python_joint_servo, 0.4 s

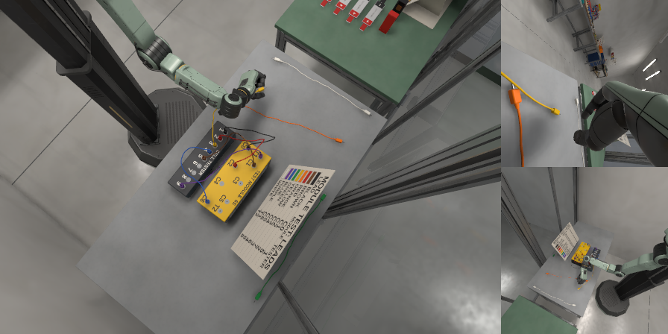R joints 42 15 78 57 -96 -136, 571 -182 115, 62 9 -78, 3 99 13, 16, tips 19 32 149, 20 81 150, 8 53 90, -13 48 80. Torso joints 826. Base. Camera 455 -776 1289, 3 22 -98, 99 -11 0
arm.servo_j([0.733, 0.267, 1.361, 0.995, -1.668, -2.378])
arm.gripper.move(0.016)
arm.move_thumb(0.019, 0.032, 0.149)
arm.move_index(0.020, 0.081, 0.150)
arm.move_middle(0.008, 0.053, 0.090)
arm.move_ring(-0.013, 0.048, 0.080)
torso.move(0.826)
base.move(0.000, 0.000, 0.000)

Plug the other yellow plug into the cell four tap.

arm.servo_j([0.667, 0.237, 1.223, 0.982, -1.590, -2.699])
